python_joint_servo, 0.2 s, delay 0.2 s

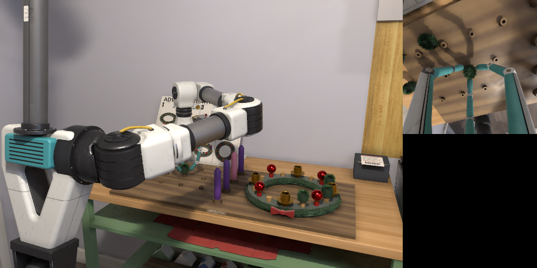R joints 107 32 -92 81 -84 93 8, 615 -92 901, 0 1 -100, -75 -66 0, 37, tips 0 -25 199, 22 12 199, -21 13 199. Torso joints 234. Base. Camera -540 -656 1371, 89 38 -25, 39 -92 -1
arm.servo_j([1.863, 0.565, -1.599, 1.420, -1.460, 1.631, 0.137])
arm.gripper.move(0.037)
arm.move_thumb(0.000, -0.025, 0.199)
arm.move_index(0.022, 0.012, 0.199)
arm.move_middle(-0.021, 0.013, 0.199)
torso.move(0.234)
base.move(0.000, 0.000, 0.000)

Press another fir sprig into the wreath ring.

arm.gripper.move(0.019)
arm.move_thumb(0.000, -0.014, 0.196)
arm.move_index(0.006, 0.004, 0.194)
arm.move_middle(-0.004, 0.003, 0.193)
